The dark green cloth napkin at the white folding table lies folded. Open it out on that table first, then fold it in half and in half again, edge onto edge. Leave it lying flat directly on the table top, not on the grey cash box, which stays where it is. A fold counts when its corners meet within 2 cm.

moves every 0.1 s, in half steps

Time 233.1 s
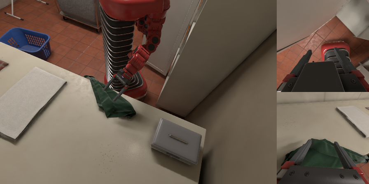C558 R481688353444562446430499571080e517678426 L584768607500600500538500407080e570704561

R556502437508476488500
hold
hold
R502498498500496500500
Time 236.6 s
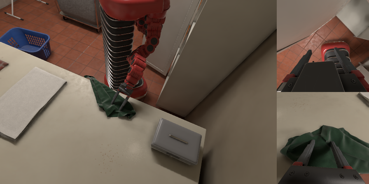C558 R490712349457568441419500559056e514691431 L584768607500600500538500407080e570704561

hold
R498500502
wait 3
R498500500
hold
hold
R490500482500510500500
R482500461500520500500
R476500446500528498500
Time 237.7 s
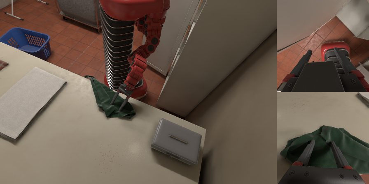C558 R489712347455568442421500562056e517691428 L584768607500600500538500407080e570704561

R473498440500532500500
R473500440500534500500
R474504442500536500500e611444405
R478506445502536502500e600430401
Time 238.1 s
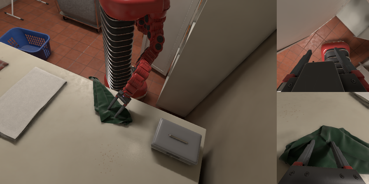C558 R484712337446569451433501575056e532684415 L585768607500600500538500407080e570704561

R483504446502534502500e575420409
R493502457501522504500e552436434
Re527464462
hold
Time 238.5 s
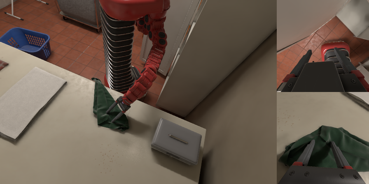C558 R482712331439569460445500584057e542673403 L584768607500600500538500408080e570704561

hold
R498500498
hold
hold
R494472501500500498524
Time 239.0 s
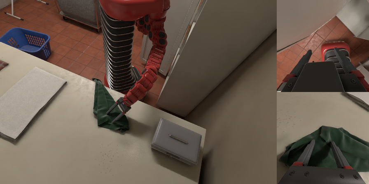C558 R482712330438568460445500584056e542673402 L585768607500600500538500407080e570704561

R494444499500498498500
R491424498498486498500
R491422496498470500500e475470519
R491424494498458500500e459480529
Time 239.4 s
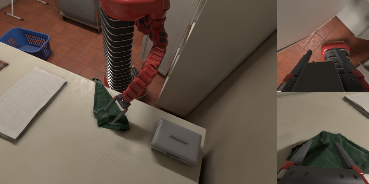C558 R482703329441568457441501581080e541667403 L584768607500600500538500407080e570704561

R490426490498454502500e453480528
R494446491498462502500e463484520
hold
R496484499
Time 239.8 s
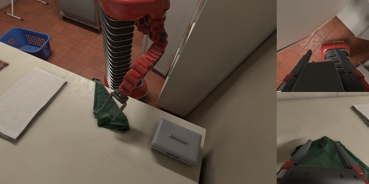C558 R480694328451568445425500566080e535665407 L584768607500600500538500407080e570704561

hold
R498496500
hold
R496500501498502500460
R480514502498516500460
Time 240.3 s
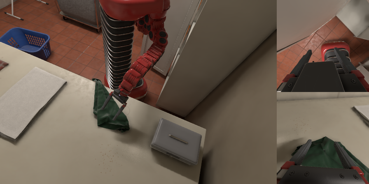C558 R480694328452567444425500566080e534665407 L584768607500600500538500407080e570704561

R466532503496530503460
R456546503497540505460
R458556503497540505469
R466562503498530502500
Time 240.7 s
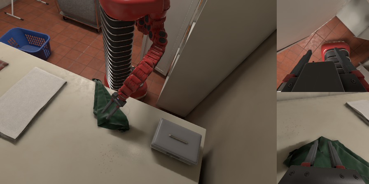C558 R475700328442566452437500577026e536666404 L584768607500600500538500407080e570704561

R478566503502518498500
R486554503
R494530501
R498512500500500498500
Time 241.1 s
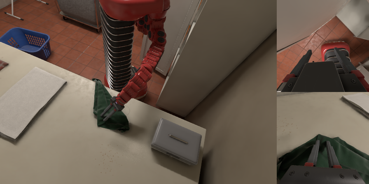C558 R472709328439566457443500582024e536668401 L584768607500600500538500407080e570704561

R498504502
hold
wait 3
R498500502
R498502502
